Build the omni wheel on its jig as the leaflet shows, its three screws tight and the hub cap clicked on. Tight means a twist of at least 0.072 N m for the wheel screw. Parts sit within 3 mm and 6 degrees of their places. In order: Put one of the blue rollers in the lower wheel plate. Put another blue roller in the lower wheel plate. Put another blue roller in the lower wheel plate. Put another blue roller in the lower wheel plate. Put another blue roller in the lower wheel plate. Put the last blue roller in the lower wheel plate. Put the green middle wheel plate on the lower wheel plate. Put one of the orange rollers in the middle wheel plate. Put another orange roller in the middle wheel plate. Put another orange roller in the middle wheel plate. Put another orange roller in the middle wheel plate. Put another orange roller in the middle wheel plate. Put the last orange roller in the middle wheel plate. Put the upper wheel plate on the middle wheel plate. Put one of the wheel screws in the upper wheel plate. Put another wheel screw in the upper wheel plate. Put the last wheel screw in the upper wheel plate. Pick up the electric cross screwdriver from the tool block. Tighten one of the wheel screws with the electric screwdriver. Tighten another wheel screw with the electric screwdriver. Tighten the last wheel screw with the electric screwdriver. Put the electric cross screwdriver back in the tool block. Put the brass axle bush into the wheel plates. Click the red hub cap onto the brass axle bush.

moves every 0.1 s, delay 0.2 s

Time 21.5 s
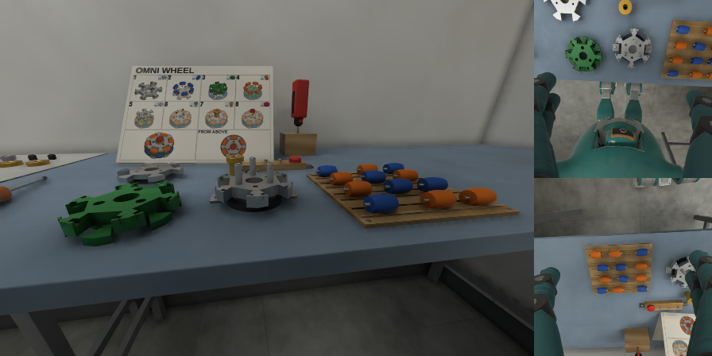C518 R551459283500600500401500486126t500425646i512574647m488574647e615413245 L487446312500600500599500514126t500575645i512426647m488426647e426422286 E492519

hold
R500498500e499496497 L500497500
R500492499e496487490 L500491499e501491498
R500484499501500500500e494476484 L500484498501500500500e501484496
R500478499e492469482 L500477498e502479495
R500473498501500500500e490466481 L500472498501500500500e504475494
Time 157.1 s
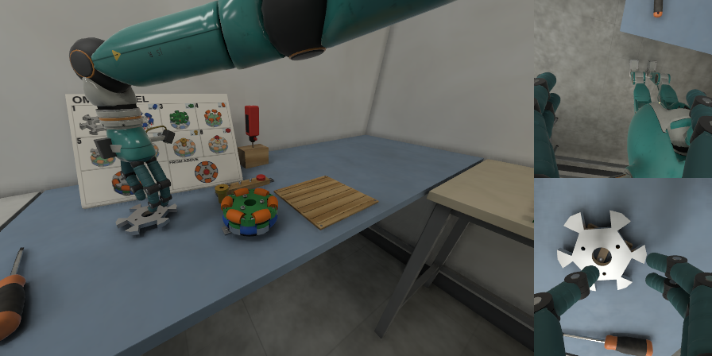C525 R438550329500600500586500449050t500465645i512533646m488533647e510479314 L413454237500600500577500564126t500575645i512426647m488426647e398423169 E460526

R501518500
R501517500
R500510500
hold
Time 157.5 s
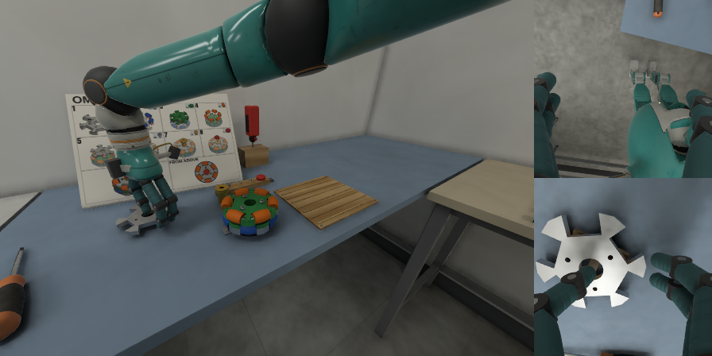C525 R439559329500600500586500449055t500463645i512536646m488536646e510484313 L413454237500600500577500564126t500575645i512426647m488426647e398423169 E460526

hold
hold
Rt500505500i500495500m500495500
hold
Rt500505500m500495500
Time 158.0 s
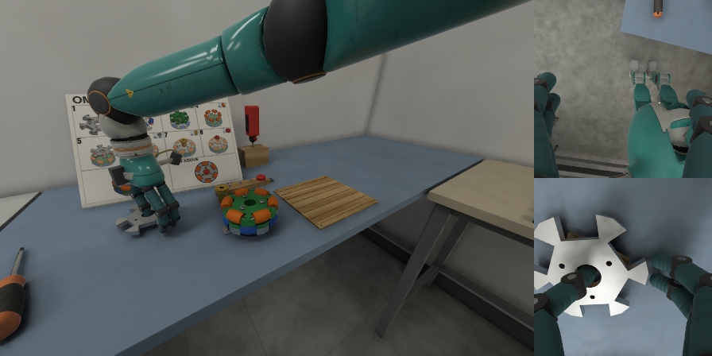C525 R439561329500600500586500449055t500463645i512536646m488536646e510485313 L413454237500600500577500564126t500575645i512426647m488426647e398423169 E460526

Rt500505500i500495500m500495500
Rt500505500i500495500m500495500
Rt500505500i500495500m500495500
Rt500502500i500499500m500498500
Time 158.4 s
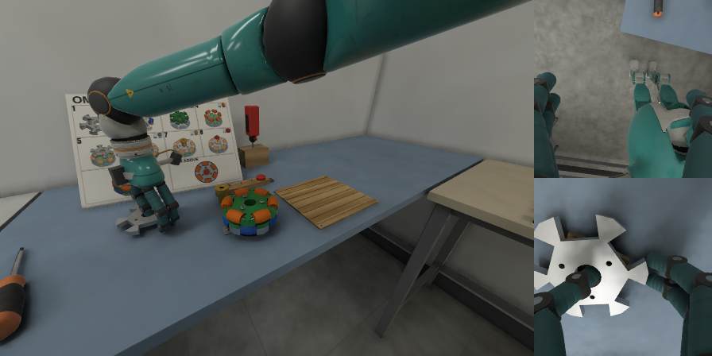C525 R439561329500600500586500449044t500469645i512531646m488530647e510485313 L413454237500600500577500564126t500575645i512426647m488426647e398423169 E460526

Rt500508498i500495499m500494499
Rt500514496i500490498m500490498
Rt500515495i500488497m500488497
Rt500516496i500487497m500487497
hold
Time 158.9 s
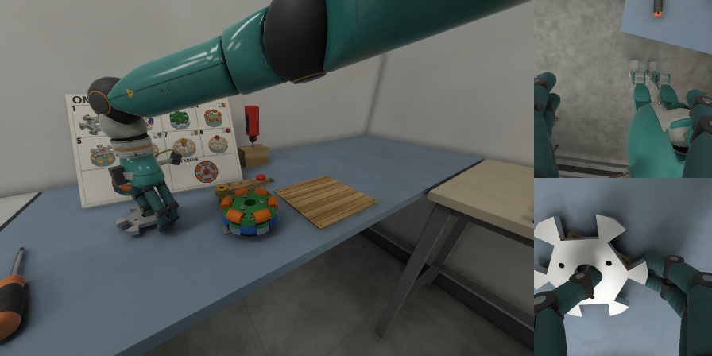C525 R439561329500600500586500449039t500472645i512528647m488528647e510485313 L413454237500600500577500564126t500575645i512426647m488426647e398423169 E460526

Rt500515496
hold
R500495500
R500486500
R500478500
R500474500
R500473500
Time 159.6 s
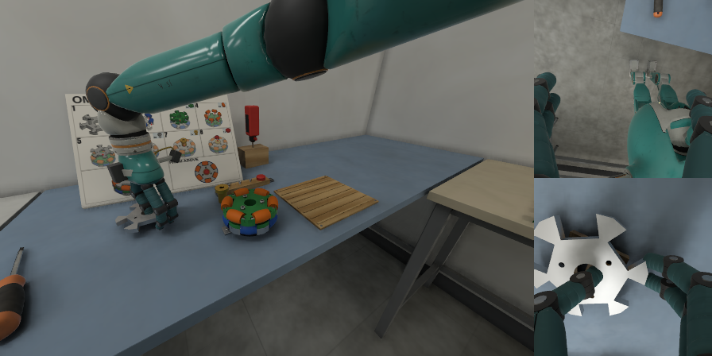C525 R439559328500600500586500449038t500472645i512528646m488528647e511484313 L413454237500600500577500564126t500575645i512426647m488426647e398423169 E460526

R501473500
R508475500
R520478500
R532484500
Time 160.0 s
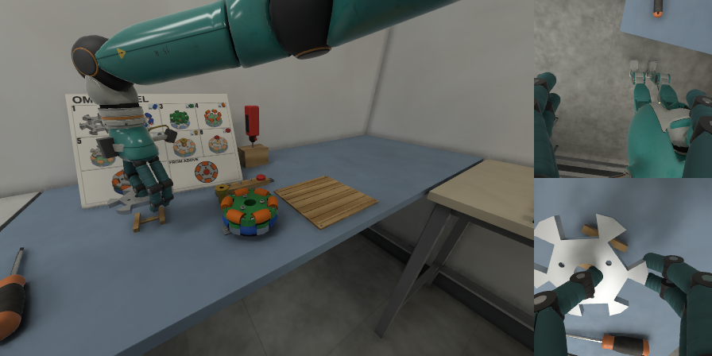C525 R439547329500600500586500449038t500472645i512528646m488528647e512477316 L413454237500600500577500564126t500575645i512426647m488426647e398423169 E460526

R542492499e542489521
R547499499e545491519
R547500498
R547501498499499500500
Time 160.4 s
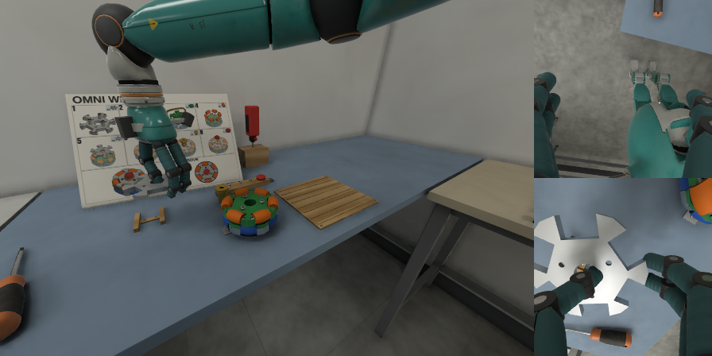C525 R452541328500600501586501449038t500472645i512528646m488528647e527472324 L413454237500600500577500564126t500575645i512426647m488426647e398423169 E460526

R547500498
R546500498
R545499499
R544500499
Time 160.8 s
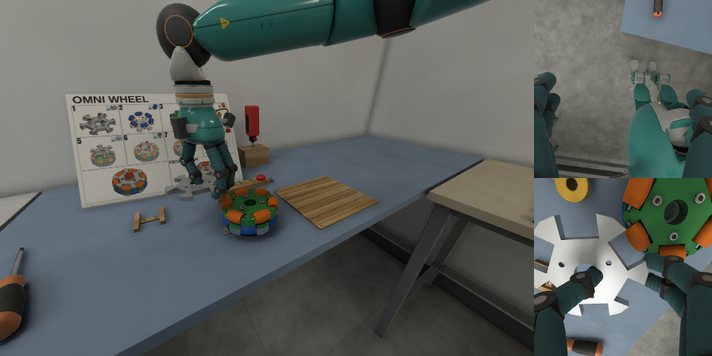C525 R473541327499600500587501450038t500472645i512528646m488528647e547469329 L413454237500600500577500564126t500575645i512426647m488426647e398423169 E460526

R542503499
R533508499
R519513499
R507511500500500499500
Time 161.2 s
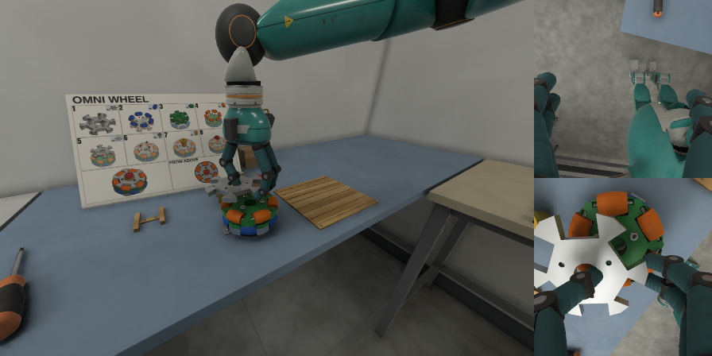C525 R493541327499600500586501450038t500472645i512528646m488528647e566467330 L413454237500600500577500564126t500575645i512426647m488426647e398423169 E460526

R502505500
hold
hold
hold
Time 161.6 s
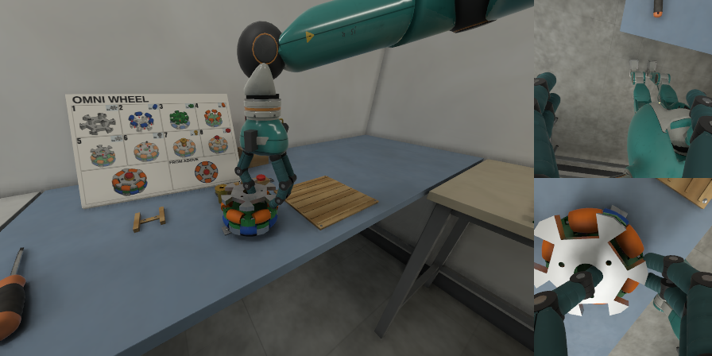C525 R498546327500600500586500450038t500472645i512528646m488528647e570468329 L413454237500600500577500564126t500575645i512426647m488426647e398423169 E460526

R500504500500499501500
R500509499
R501509499501499501500
R500506500
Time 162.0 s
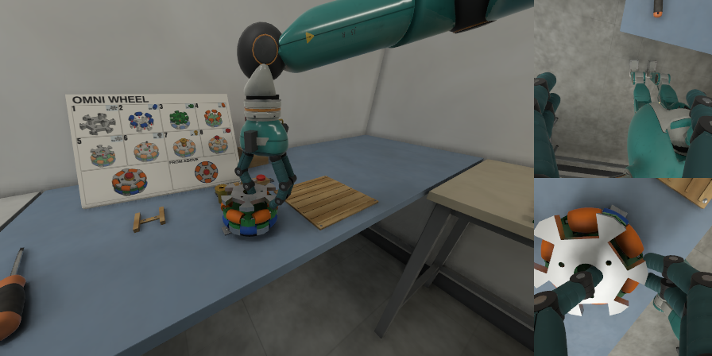C525 R498546326500600500587500450038t500472645i512528646m488528647e570468329 L413454237500600500577500564126t500575645i512426647m488426647e398423169 E460526

R500503500
hold
hold
hold
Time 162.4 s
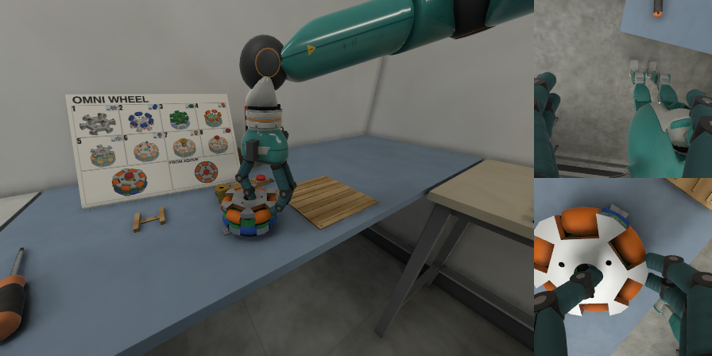C525 R498549326499600501587501451038t500472645i512528646m488528647e570470329 L413454237500600500577500564126t500575645i512426647m488426647e398423169 E460526

R501500499t500508498i500494499m500493499
R502500499t500501500i500499500m500499500
R505500498t500499500i500501500m500501500
R507500496499500500500t500498500i500503500m500503500
R508500496499500499500t500496500i500505500m500505500
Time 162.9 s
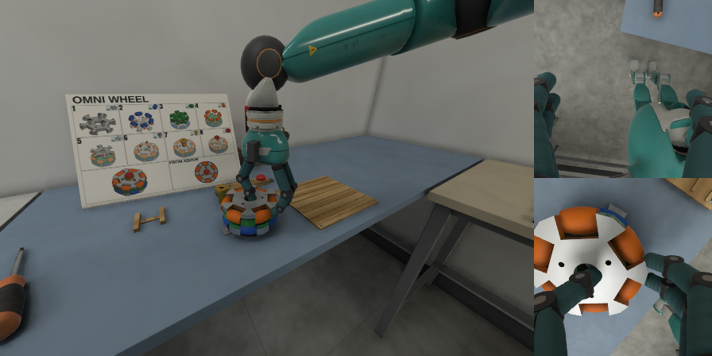C525 R499550326499600501587501451041t500471646i512528647m488528647e571470329 L413454237500600500577500564126t500575645i512426647m488426647e398423169 E460526

R508501496t500489499i500512500m500512500
R508502496t500481499i500519500m500518500
R507501497t500475498i500522500m500522500
Rt500477497
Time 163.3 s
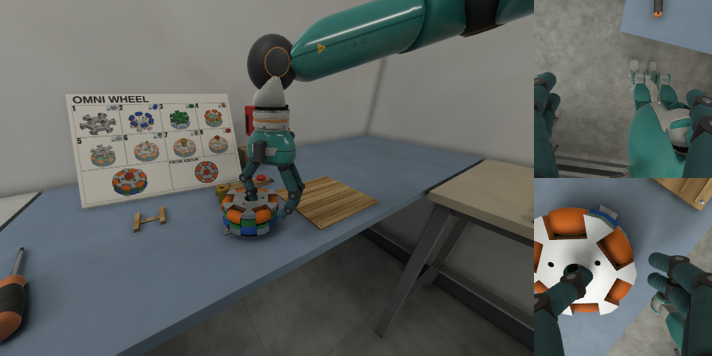C525 R502549324499600500587501451060t500459646i512536647m488536647e573469329 L413454237500600500577500564126t500575645i512426647m488426647e398423169 E460526

Rt500492499
Rt500502501
R499500500t500505502
Rt500504501
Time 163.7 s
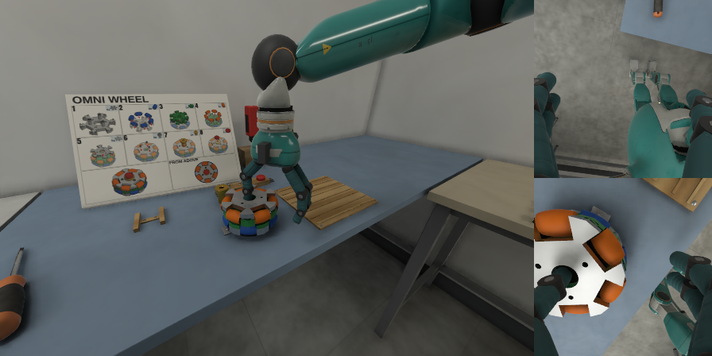C525 R503550324500600500587500451099t500438644i512555647m488555647e574469328 L413454237500600500577500564126t500575645i512426647m488426647e398423169 E460526

hold
R501500499
R503500498
R505500498
R505500498
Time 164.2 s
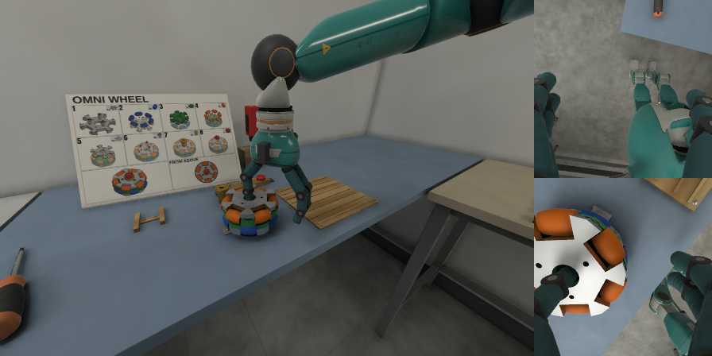C525 R503550324500600500587500451095t500443646i512555647m488555647e574469328 L413454237500600500577500564126t500575645i512426647m488426647e398423169 E460526

R502500499
R498500501
R496500502
R496500502
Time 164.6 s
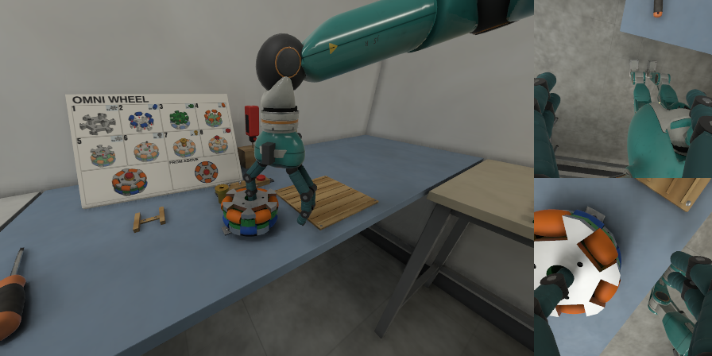C525 R504550323500600500587500451095t500443645i512555647m488555647e576469328 L413454237500600500577500564126t500575645i512426647m488426647e398423169 E460526

R496500502
R496500503
R496499503
R495499502
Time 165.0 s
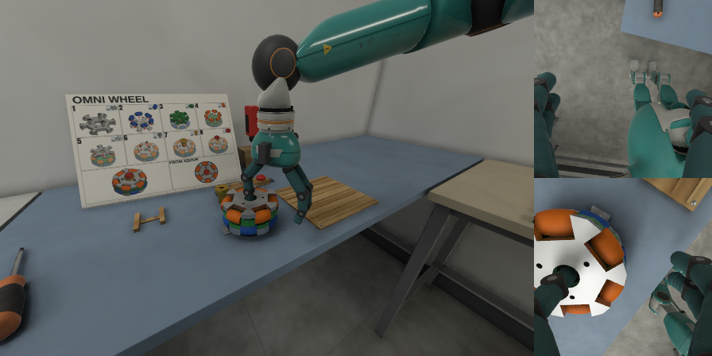C525 R503550324500600500587500451095t500443645i512555647m488555647e574469328 L413454237500600500577500564126t500575645i512426647m488426647e398423169 E460526

R497500501
R500500500
R503500499t500497500
R504500498
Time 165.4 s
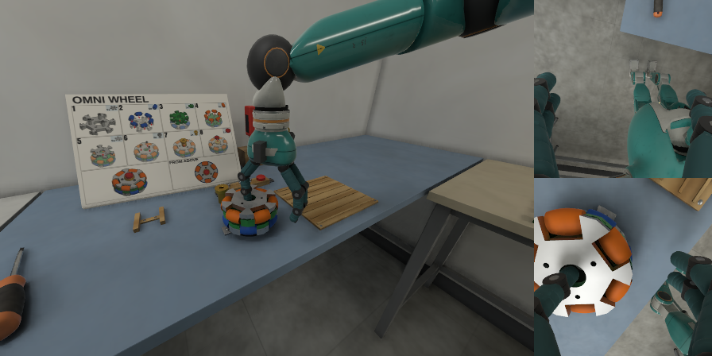C525 R501550325500600500587500451092t500445646i512555647m488555647e573469329 L413454237500600500577500564126t500575645i512426647m488426647e398423169 E460526

R504501498t500499500
hold
hold
hold
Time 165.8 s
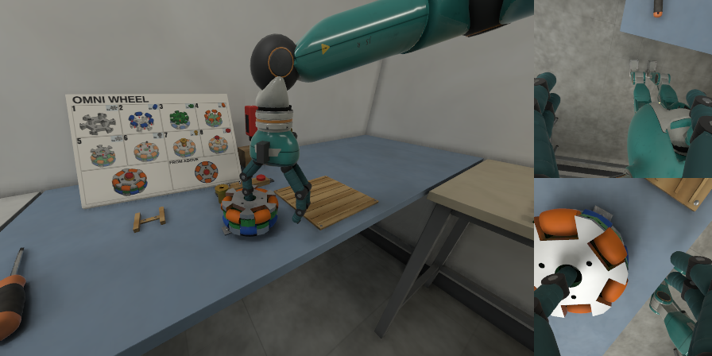C525 R503550324500600500587500451095t500443646i512555647m488555647e574469328 L413454237500600500577500564126t500575645i512426647m488426647e398423169 E460526

R499499498
R498499496
R497500496
R498500497e496497501
R500500499
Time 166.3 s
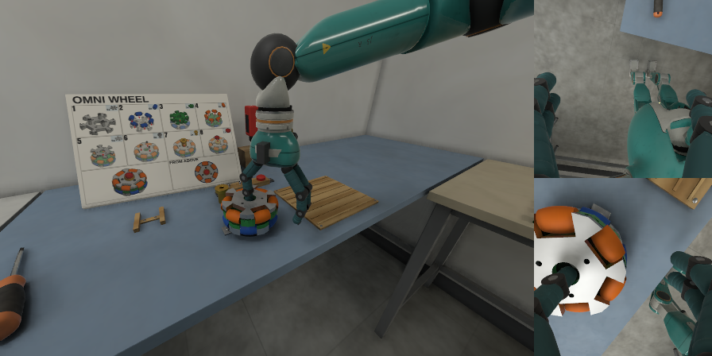C525 R502550323500600500587500451095t500443646i512555647m488555647e574469328 L413454237500600500577500564126t500575645i512426647m488426647e398423169 E460526

R501500502
R502499504
R502500504
R502500504
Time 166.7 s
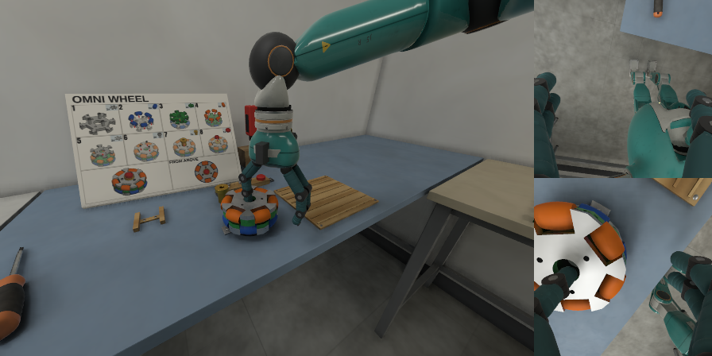C525 R502549323500600500587500451095t500443646i512555647m488555647e573468329 L413453237500600500577500564126t500575645i512426647m488426647e398423169 E460526

R502500504
R502500504
R502500503
R501500501
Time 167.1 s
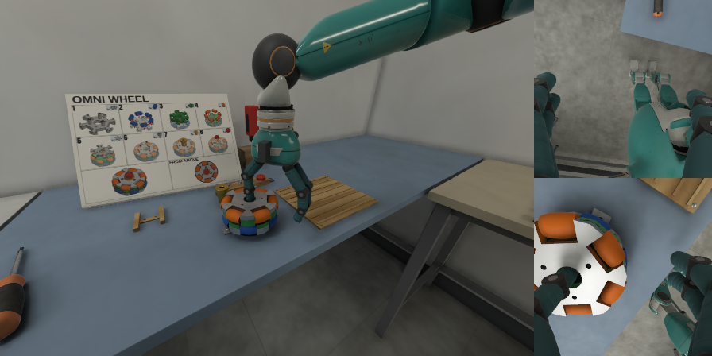C525 R503549325500600500587500451095t500443646i512555647m488555647e575468328 L413453237500600500577500564126t500575645i512426647m488426647e398423169 E460526

R499501498
R498500496
R498500496
hold
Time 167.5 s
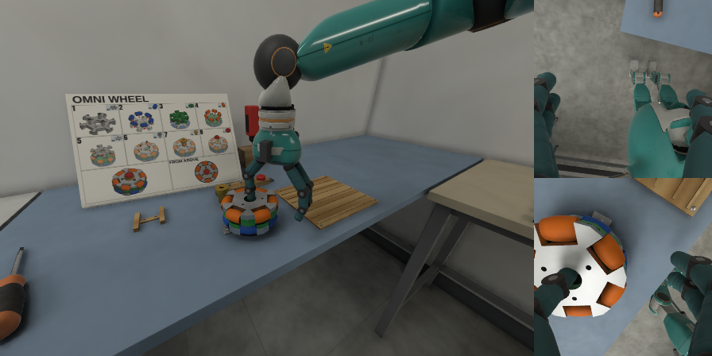C525 R503549325500600500587500451095t500443646i512555647m488555647e575468328 L413453237500600500577500564126t500575645i512426647m488426647e398423169 E460526

R499500499
hold
hold
R500487500
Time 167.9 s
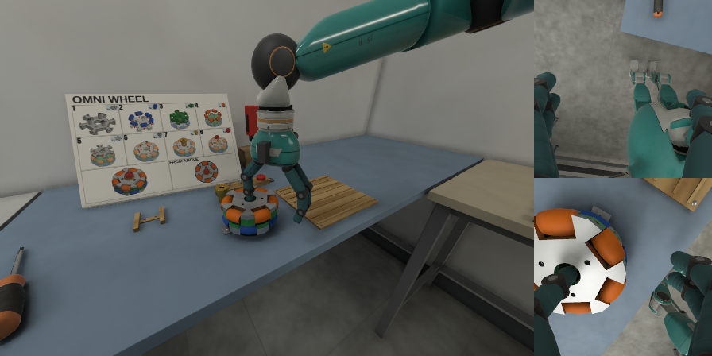C525 R503549324500600500587500451095t500443646i512555647m488555647e574468328 L413453237500600500577500564126t500575645i512426647m488426647e398423169 E460526

R500475501
R500473501
R500479500
R500488500
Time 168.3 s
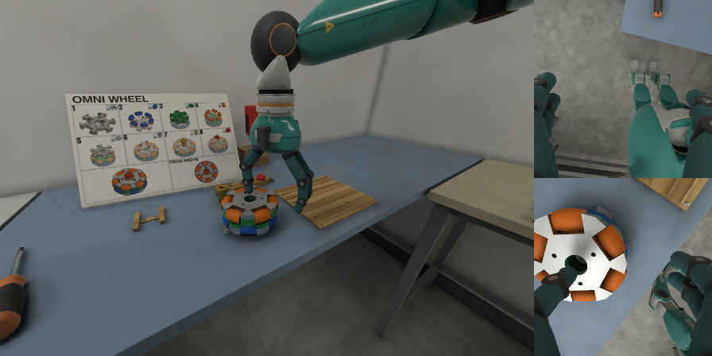C525 R503542324499600500587501451095t500443646i512555647m488555647e575466328 L413453237500600500577500564126t500575645i512426647m488426647e398423169 E460526

hold
R500500500
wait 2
B501497503
B501492508
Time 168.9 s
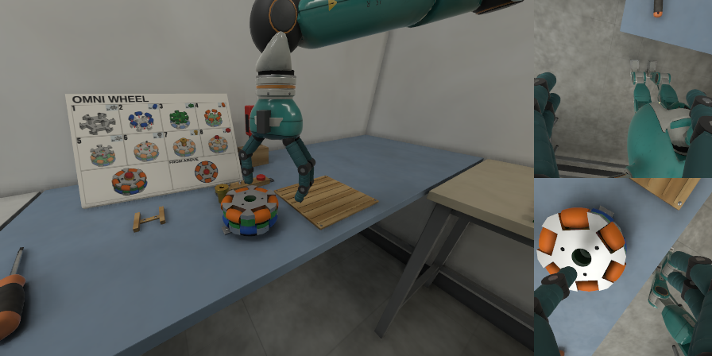C525 R503538324500600500587500451095t500443646i512555647m488555647e576463328 L413454237500600500577500564126t500575645i512426647m488426647e398423169 E460526

B502486514
B504481520
R501500501 B505477525
B506473529
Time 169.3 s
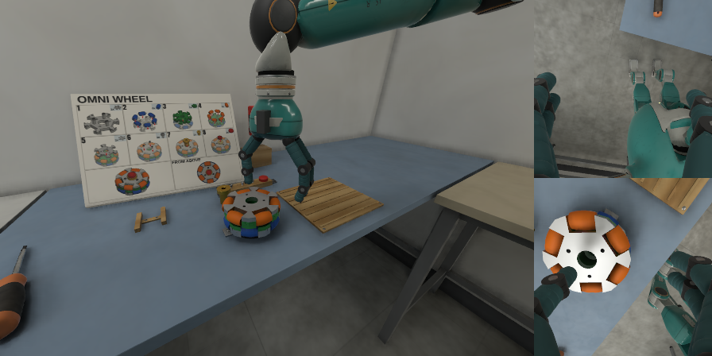C525 R503538324500600500587500451095t500443646i512555647m488555647e576463327 L413454237500600500577500564126t500575645i512426647m488426647e397423169 E460526

B506469532
B507467535
B507465536
B507465537
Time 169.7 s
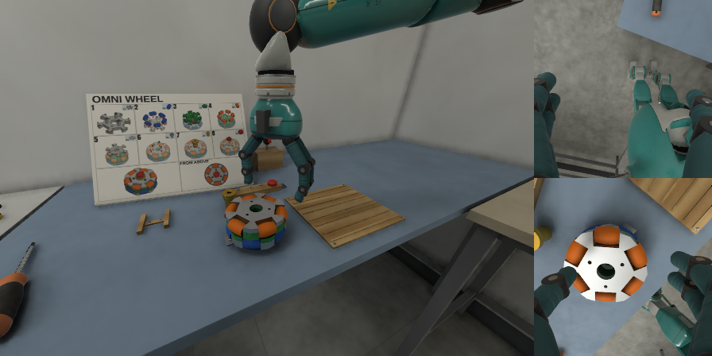C525 R503538324500600500587500451095t500443646i512555647m488555647e576463326 L413454237500600500577500564126t500575645i512426647m488426647e397423169 E460526

B507466537
B507467536
B507468533
B506471530
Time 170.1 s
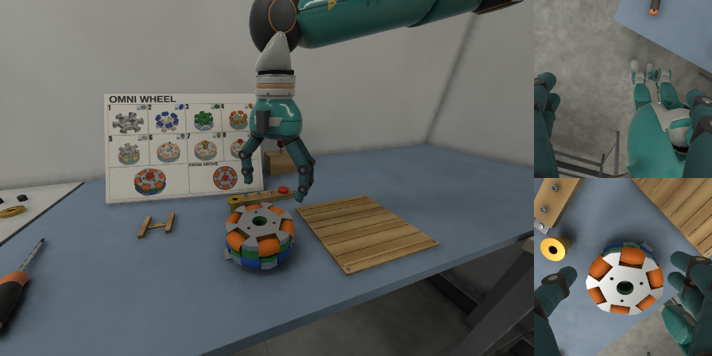C525 R503538324500600500587500451095t500443646i512555647m488555647e576463326 L413453237500600500577500564126t500575645i512426647m488426647e396423169 E460526

B505475526
B504480521
B503485516
B502490511
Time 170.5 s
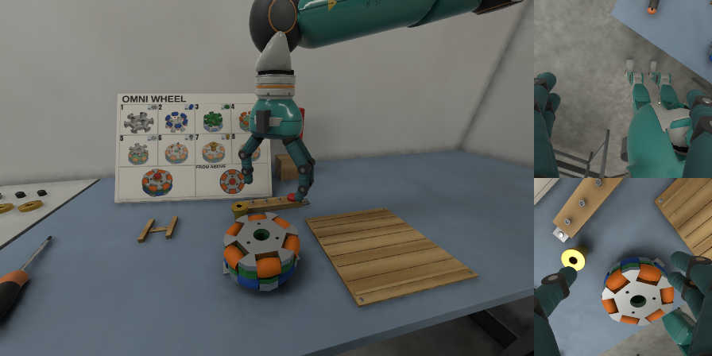C525 R503538324500600500587500451095t500443646i512555647m488555647e576463326 L413453237500600500577500564126t500575645i512426647m488426647e397423169 E460526

hold
hold
hold
hold
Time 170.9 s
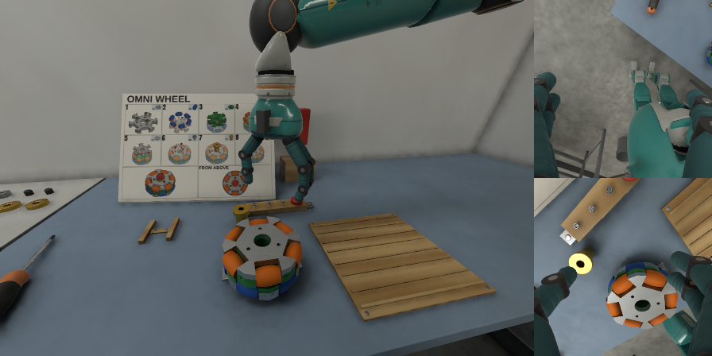C525 R503538324500600500587500451095t500443646i512555647m488555647e575463328 L413453237500600500577500564126t500575645i512426647m488426647e398423169 E460526

hold
hold
E495513
E487536
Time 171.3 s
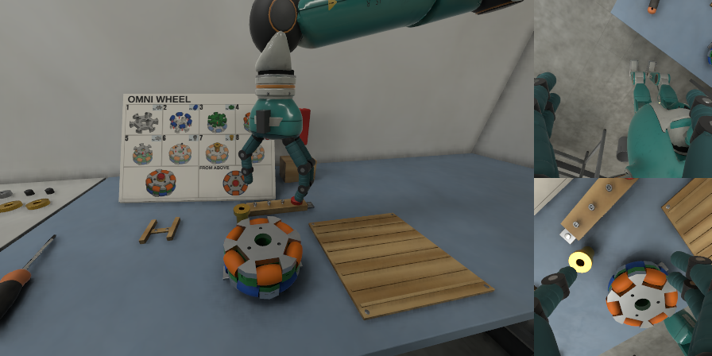C525 R503538324500600500587500451095t500443646i512555647m488555647e576463328 L413453237500600500577500564126t500575645i512426647m488426647e398423169 E460526

E479556
E479559
E485541
hold
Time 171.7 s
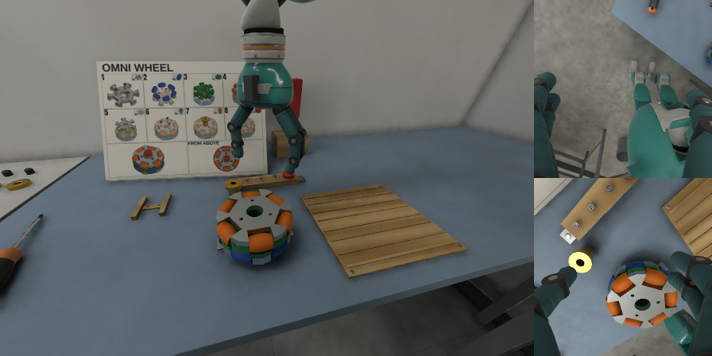C534 R497534325500600500590500456095t500443646i512555647m488555647e570459333 L412450233500600500573500568126t500575645i512426647m488426647e402420164 E457535

hold
hold
hold
hold
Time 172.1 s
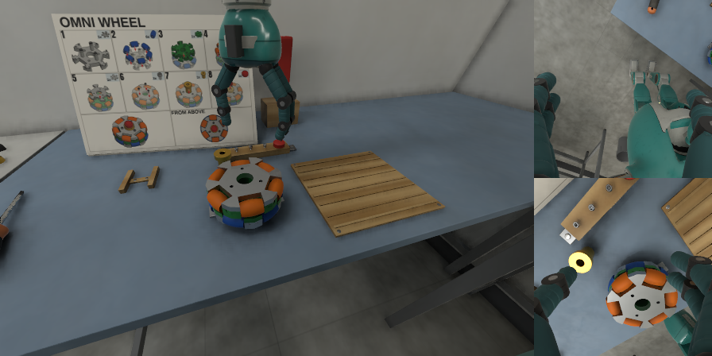C540 R493532326500600500591500460095t500443646i512555647m488555647e566457337 L412448230500600500570500571126t500575645i512426647m488426647e404417162 E454541

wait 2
Rt500497500i500504500m500504500
Rt500490501i500510501m500510501
Rt500487501i500514500m500515500
Rt500489500i500514499m500514499
Rt500492499i500509499m500509499
Rt500494499
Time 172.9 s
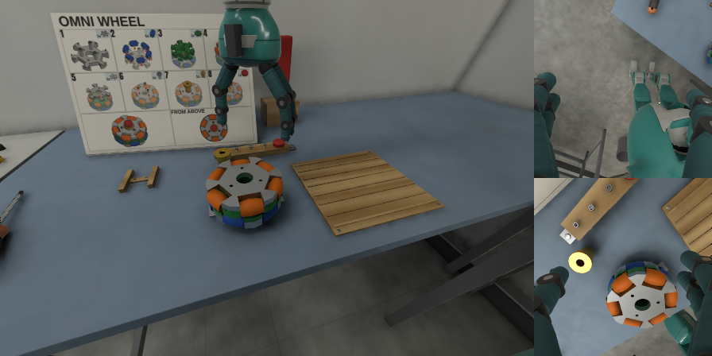C540 R493532326500600500592500460118t500432647i512567647m488568647e566457337 L412448230500600500570500571126t500575645i512426647m488426647e404417162 E454541

hold
hold
R496501505500507500500t500506500i500494500m500495500
R492501510500515500500t500512500i500487500m500488500
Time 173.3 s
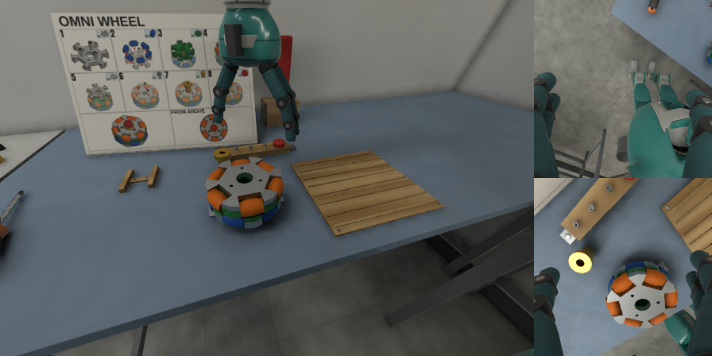C540 R493532326500600500592500460126t500425645i512574646m488574647e566457337 L412448230500600500570500571126t500575645i512426647m488426647e404417162 E454541

R487503515500523500500t500512500i500488500m500488500
R483504519500529500500t500510500i500489500m500489500
R482505522500533500500t500507500i500488500m500489500
R481507523500534500500t500505500i500488500m500489500
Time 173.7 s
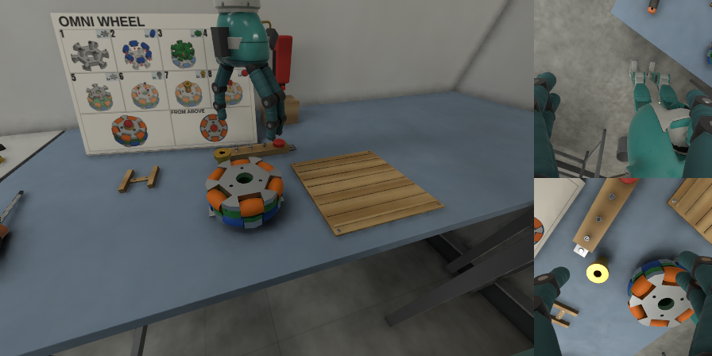C540 R489533331500600500578500437108t500437646i512561647m488562647e563458337 L412448230500600500570500571126t500575645i512426647m488426647e404417162 E454541

R482514521500531500500t500505500i500488500m500489500
R485521518501527500500t500506499i500488495m500489498
R490527512501518500500t500508499i500488490m500489493
R495528506500509500500t500508500i500487485m500488488
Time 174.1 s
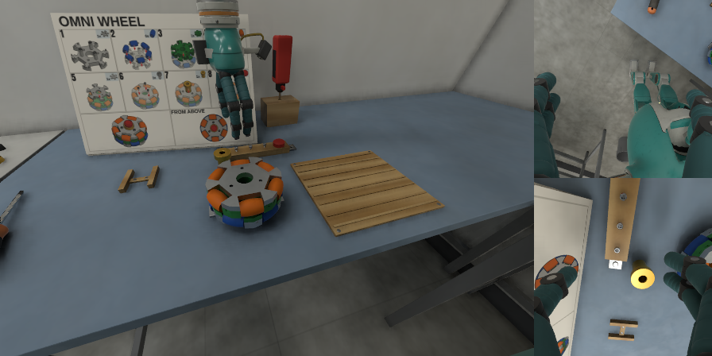C540 R481538340500600499539499408087t500444646i512547646m488549647e555462338 L412448230500600500570500571126t500575645i512426647m488426647e404417162 E454541

R499525503500504501500t500509497i500489488m500488486
R501519501t500509494i500489494m500489491e498506499
R500511500t500509490i500490498m500489495
R500503500t500513487i500488500m500490499
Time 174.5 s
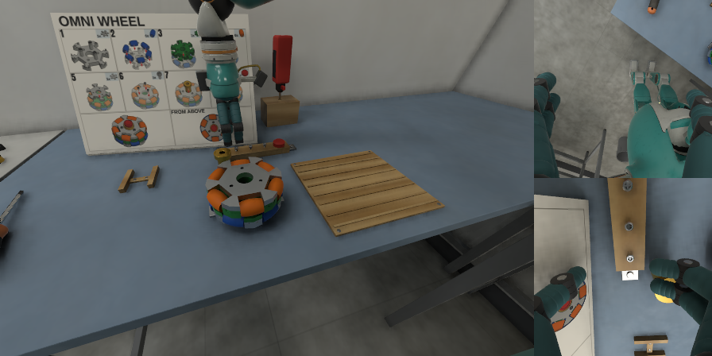C540 R479549343500600499525499403059t500455644i512530631m488532633e551469337 L412448230500600500570500571126t500575645i512426647m488426647e404417162 E454541

Rt500511490i500495500m500492499
Rt500509494i500495500m500495500
Rt500506498m500495500
Rt500505500
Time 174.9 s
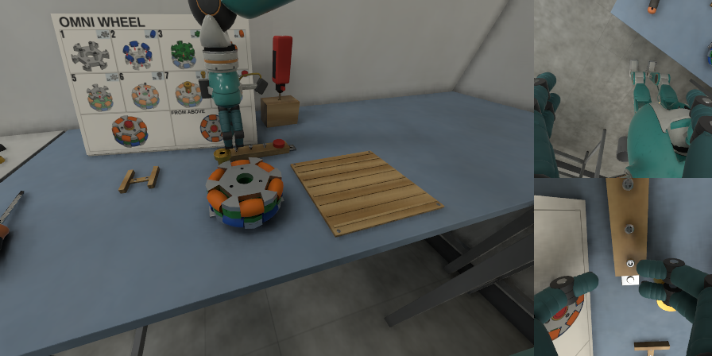C540 R480551343500600500526500403034t500470630i512520631m488521631e551470337 L412448230500600500570500571126t500575645i512426647m488426647e404418162 E454541

Rt500507500
Rt500507500
hold
Rt500500499i500499499m500499499
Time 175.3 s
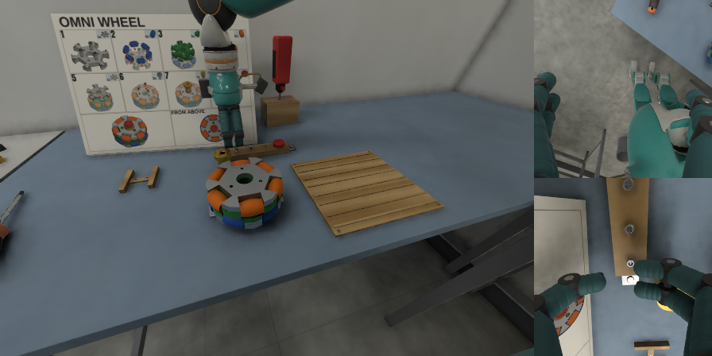C540 R479551343500600500526500403023t500477630i512518631m488517631e551470337 L412448230500600500570500571126t500575645i512426647m488426647e404418162 E454541

Rt500502498i500496498m500496498
Rt500501499i500499499m500499499
Rt500504499i500497499m500497499
Rt500501501i500502501m500502501
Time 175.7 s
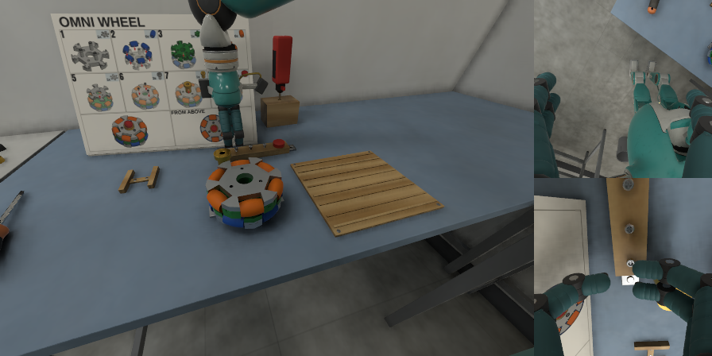C540 R479551343500600500526500403018t500480628i512516630m488515630e551470337 L412448230500600500570500571126t500575645i512426647m488426647e404418162 E454541

hold
R501503498
R502508494
R502510493
R502513495500500499500
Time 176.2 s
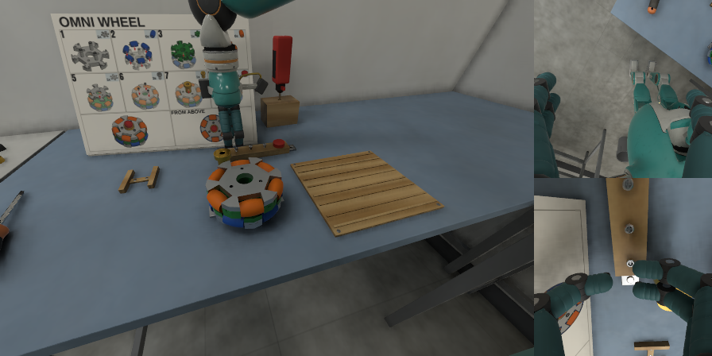C540 R480552343500600500526500403018t500482629i512517630m488517630e551470337 L412448230500600500570500571126t500575645i512426647m488426647e404418162 E454541

R502516496m500505503
R502518497m500506505
R502519498
Rm500509508
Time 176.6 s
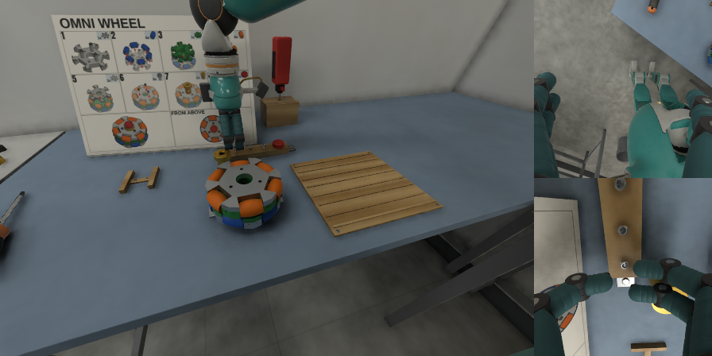C540 R480553342499600499526499403015t500482629i512517630m488512626e551471337 L412448230500600500570500571126t500575645i512426647m488426647e404418162 E454541

Rm500510508
Rm500510509
Rt500501500m500511509
R502521497t500505500i500495500m500503505
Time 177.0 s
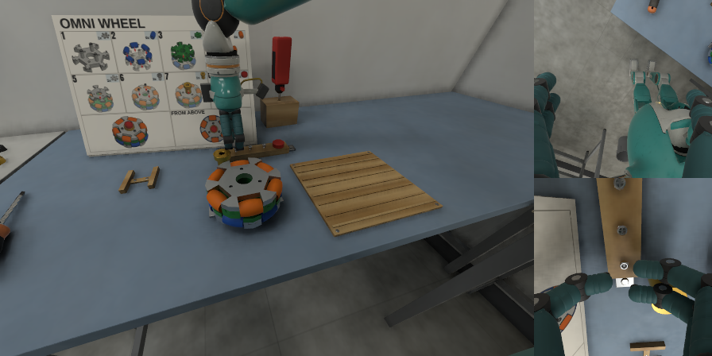C540 R480553342498600497526497404016t500482629i512517630m488512626e551471337 L412448231500600500570500571126t500575645i512426647m488426647e404418162 E454541

R502527497m500501504
R502529497t500505500
R499501502500500500500t500497500i500502500m500504505 L498501503
hold
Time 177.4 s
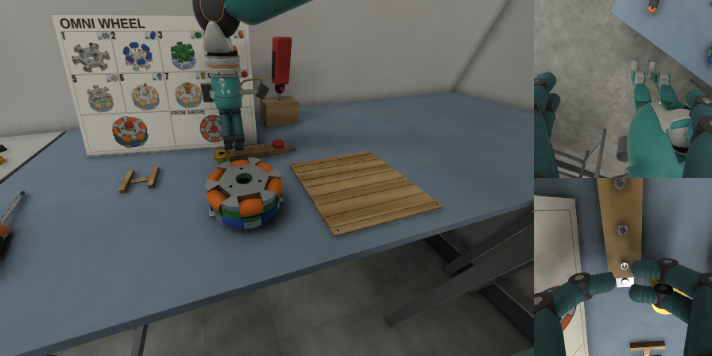C540 R479553342498600496526497404010t500485629i512514630m488512625e551472337 L412448230500600500570500571126t500575645i512426647m488426647e404418162 E454541

R497503502m500506507
Rm500504505
hold
hold
